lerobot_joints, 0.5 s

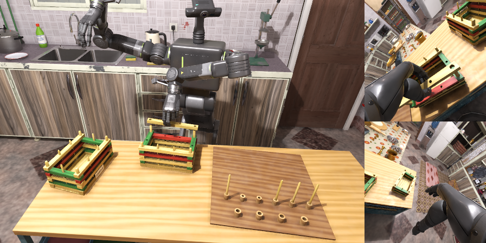R joints 147 76 -86 102 -85 114 -148, 310 -428 503, 0 0 -100, 99 -14 0, 96, tips 15 -12 123, 21 106 124, 4 106 125, -13 107 122, -28 104 102. L joints 107 6 -106 114 65 -85 116, 385 -54 167, 1 1 -100, -100 -8 -1, 17, tips 15 -32 124, 24 -64 125, 6 -64 125, -10 -43 56, -22 -41 51. Torso joints 351. Base. Camera 1331 257 806, -82 -21 -54, -26 97 2
{"right_j1.pos": 146.6, "right_j2.pos": 76.1, "right_j3.pos": -85.7, "right_j4.pos": 101.6, "right_j5.pos": -84.9, "right_j6.pos": 113.8, "right_j7.pos": -147.7, "right_grip.pos": 100, "right_thumb_x.pos": 15.0, "right_thumb_y.pos": -12.0, "right_thumb_z.pos": 123.1, "right_index_x.pos": 21.1, "right_index_y.pos": 105.7, "right_index_z.pos": 124.2, "right_middle_x.pos": 4.0, "right_middle_y.pos": 106.2, "right_middle_z.pos": 125.3, "right_ring_x.pos": -12.5, "right_ring_y.pos": 106.7, "right_ring_z.pos": 121.6, "right_little_x.pos": -28.1, "right_little_y.pos": 104.4, "right_little_z.pos": 102.2, "left_j1.pos": 107.1, "left_j2.pos": 5.7, "left_j3.pos": -106.3, "left_j4.pos": 113.9, "left_j5.pos": 64.6, "left_j6.pos": -85.4, "left_j7.pos": 116.4, "left_grip.pos": 18, "left_thumb_x.pos": 14.9, "left_thumb_y.pos": -31.5, "left_thumb_z.pos": 124.3, "left_index_x.pos": 23.7, "left_index_y.pos": -64.0, "left_index_z.pos": 125.3, "left_middle_x.pos": 5.9, "left_middle_y.pos": -64.1, "left_middle_z.pos": 125.2, "left_ring_x.pos": -9.8, "left_ring_y.pos": -43.0, "left_ring_z.pos": 55.6, "left_little_x.pos": -21.7, "left_little_y.pos": -41.5, "left_little_z.pos": 50.7, "t1.pos": 350.8, "forward.pos": 0.0, "left.pos": 0.0, "turn_left.pos": 0.0}

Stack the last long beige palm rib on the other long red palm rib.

{"right_j1.pos": 146.6, "right_j2.pos": 76.2, "right_j3.pos": -85.7, "right_j4.pos": 101.5, "right_j5.pos": -85.0, "right_j6.pos": 113.7, "right_j7.pos": -147.8, "right_grip.pos": 100, "right_thumb_x.pos": 14.9, "right_thumb_y.pos": -11.9, "right_thumb_z.pos": 123.1, "right_index_x.pos": 21.1, "right_index_y.pos": 105.6, "right_index_z.pos": 124.3, "right_middle_x.pos": 3.9, "right_middle_y.pos": 106.2, "right_middle_z.pos": 125.3, "right_ring_x.pos": -12.6, "right_ring_y.pos": 106.7, "right_ring_z.pos": 121.6, "right_little_x.pos": -28.2, "right_little_y.pos": 104.3, "right_little_z.pos": 102.2, "left_j1.pos": 107.1, "left_j2.pos": 2.7, "left_j3.pos": -107.3, "left_j4.pos": 110.9, "left_j5.pos": 66.5, "left_j6.pos": -87.6, "left_j7.pos": 113.9, "left_grip.pos": 3, "left_thumb_x.pos": 16.1, "left_thumb_y.pos": -43.1, "left_thumb_z.pos": 121.1, "left_index_x.pos": 22.7, "left_index_y.pos": -58.2, "left_index_z.pos": 123.9, "left_middle_x.pos": 5.7, "left_middle_y.pos": -58.4, "left_middle_z.pos": 123.1, "left_ring_x.pos": -10.0, "left_ring_y.pos": -43.2, "left_ring_z.pos": 55.4, "left_little_x.pos": -20.9, "left_little_y.pos": -40.6, "left_little_z.pos": 51.2, "t1.pos": 350.8, "forward.pos": 0.1, "left.pos": 0.0, "turn_left.pos": 0.0}
